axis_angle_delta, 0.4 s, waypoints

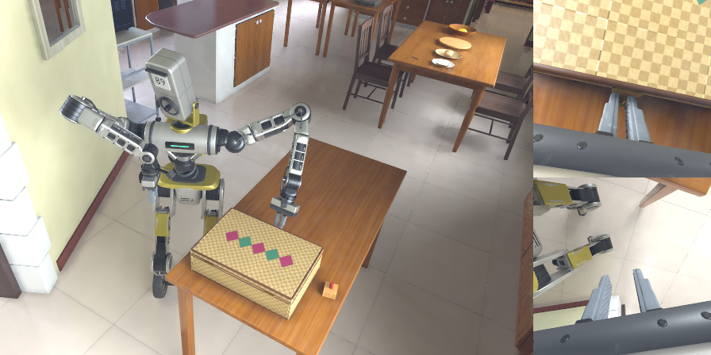R 255 -87 200, 0 0 -100, 100 0 0, 32. L 281 425 96, 37 -20 -91, -48 -88 0, 11. Base. Camera 1526 287 1287, -80 4 -60, 0 100 8

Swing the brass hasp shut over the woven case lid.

right position: 0.0 0.0 0.0
left position: 0.3 -0.2 -0.1; rotation: -0.12 -0.81 -0.57 0.1
base: 0.0 0.0 0.0
